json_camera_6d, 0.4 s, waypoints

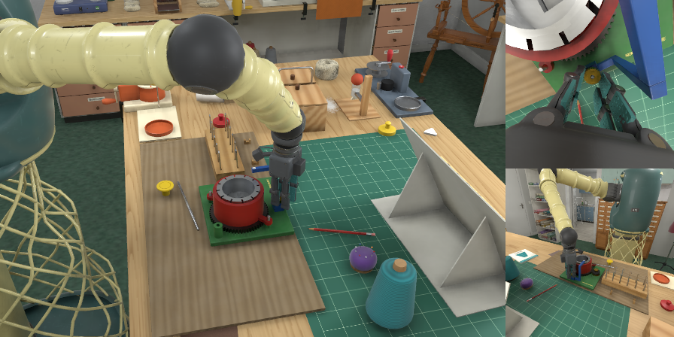R 82 76 1346, 0 81 58, 49 -51 71, 26. Base. Camera 919, 0 -81 -58
{"arm": {"position": [0.082, 0.076, 1.346], "rotation": [-0.871, -0.289, 0.399, 0.492, -0.505, 0.709], "gripper": 0.026}, "base": [0.000, 0.000, 0.000]}

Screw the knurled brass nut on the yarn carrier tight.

{"arm": {"position": [0.076, 0.077, 1.344], "rotation": [-0.616, -0.466, 0.636, 0.788, -0.355, 0.503], "gripper": 0.018}, "base": [0.000, 0.000, 0.000]}
